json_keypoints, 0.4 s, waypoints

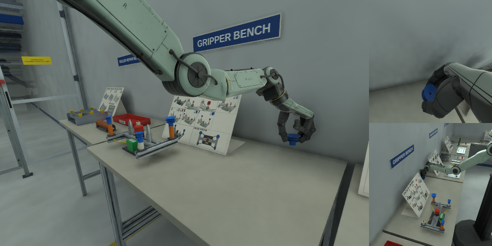R 629 -506 929, 0 0 -100, 21 -98 0, 35, tips 20 28 148, 31 83 150, 8 83 150, -13 50 69. Base. Camera -126 -319 1193, 92 31 -26, 30 -95 -7
{"arm": {"points": [629.4, -505.8, 1048.6, 623.3, -478.6, 928.7, 635.1, -532.8, 928.6], "thumb": [19.7, 28.1, 148.2], "index": [31.1, 82.7, 150.1], "middle": [8.0, 82.6, 149.6], "ring": [-13.3, 50.2, 68.8]}, "base": [0.0, 0.0, 0.000]}

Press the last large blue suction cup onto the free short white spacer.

{"arm": {"points": [629.4, -499.0, 1109.6, 624.6, -479.2, 989.6, 634.0, -518.8, 989.6], "thumb": [21.6, 52.1, 142.1], "index": [29.8, 70.7, 147.4], "middle": [7.2, 71.5, 146.2], "ring": [-13.3, 52.2, 66.8]}}
